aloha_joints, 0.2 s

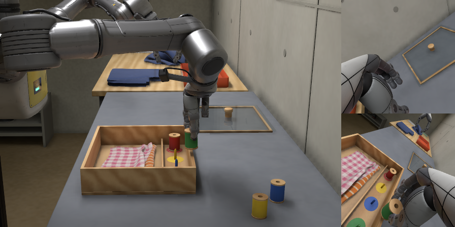R joints 79 85 -73 97 136 -71 -67, 582 -368 124, 1 2 -100, 0 100 2, 23, tips 15 30 134, 26 70 135, 6 67 135, -11 47 60. L joints 96 97 -89 143 67 -65 76, 528 307 183, 0 0 -100, -100 -1 0, 45, tips 14 -20 134, 24 -82 135, 7 -81 135, -11 -81 131. Torso joints 599. Base. Camera 506 -1429 480, 2 96 -28, 100 -2 0
[1.683, 1.690, -1.553, 2.499, 1.174, -1.126, 1.324, 0.44, 0.014, -0.020, 0.134, 0.024, -0.082, 0.135, 0.007, -0.081, 0.135, -0.011, -0.081, 0.131, 1.385, 1.480, -1.272, 1.695, 2.373, -1.245, -1.167, 0.22, 0.015, 0.030, 0.134, 0.026, 0.070, 0.135, 0.006, 0.067, 0.135, -0.011, 0.047, 0.060, 0.599, 0.000, 0.000, 0.000]

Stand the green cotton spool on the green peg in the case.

[1.683, 1.689, -1.554, 2.498, 1.174, -1.127, 1.324, 0.44, 0.014, -0.020, 0.134, 0.025, -0.082, 0.135, 0.007, -0.081, 0.135, -0.011, -0.081, 0.131, 1.341, 1.572, -1.257, 1.733, 2.404, -1.274, -1.224, 0.08, 0.015, 0.044, 0.130, 0.025, 0.061, 0.133, 0.007, 0.063, 0.133, -0.011, 0.046, 0.060, 0.599, 0.000, 0.000, 0.000]
